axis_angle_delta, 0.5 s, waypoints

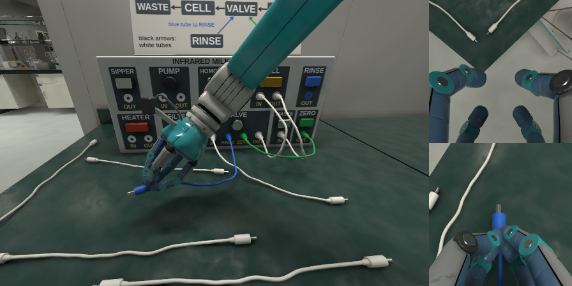R 435 85 77, -25 67 -70, 83 -22 -51, 0, tips 0 -3 122, 6 0 125, 0 8 122, -10 0 123. L 331 300 333, 0 0 -100, 0 -100 0, 40, tips 0 27 123, 27 0 123, 0 -27 123, -27 0 123. Base. Head -5 26. Camera 168 -7 279, 90 -7 -44, -8 -100 0

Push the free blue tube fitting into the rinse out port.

right position: 1.9 -4.7 3.5; rotation: 0.06 0.01 -1.00 12.9; thumb: 0.0 2.1 -1.6; index: -3.6 0.0 -3.1; middle: 0.0 -2.9 -2.3; ring: 3.0 0.0 -2.4
left position: 0.0 0.0 0.0; rotation: 0.35 -0.94 -0.01 0.1; gripper: 4.1; thumb: 0.0 0.0 0.0; index: 0.0 0.0 0.0; middle: 0.0 0.0 0.0; ring: 0.0 0.0 0.0
head: -0.1 -0.1
